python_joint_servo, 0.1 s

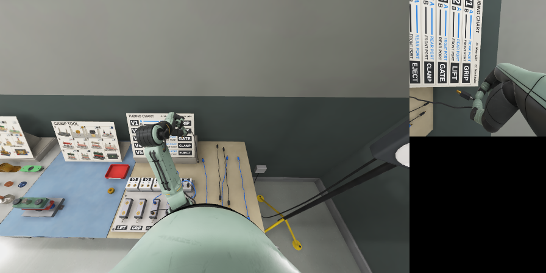R joints -28 22 131 -37 -100 -44, 599 96 398, 37 -66 -65, 87 49 1, 0, tips 23 46 129, 25 62 132, 8 54 75, -13 52 67. Torso joints 705. Base. Head 0 49. Camera 108 0 903, 66 0 -75, 0 -100 0
arm.servo_j([-0.491, 0.377, 2.288, -0.654, -1.747, -0.762])
arm.gripper.move(0.000)
arm.move_thumb(0.023, 0.046, 0.129)
arm.move_index(0.025, 0.062, 0.132)
arm.move_middle(0.008, 0.054, 0.075)
arm.move_ring(-0.013, 0.052, 0.067)
torso.move(0.705)
base.move(0.000, 0.000, 0.000)
head.move(0.001, 0.851)

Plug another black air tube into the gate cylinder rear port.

arm.servo_j([-0.490, 0.378, 2.286, -0.651, -1.745, -0.768])
arm.move_thumb(0.024, 0.058, 0.122)
arm.move_index(0.028, 0.049, 0.123)
arm.move_middle(0.008, 0.054, 0.076)
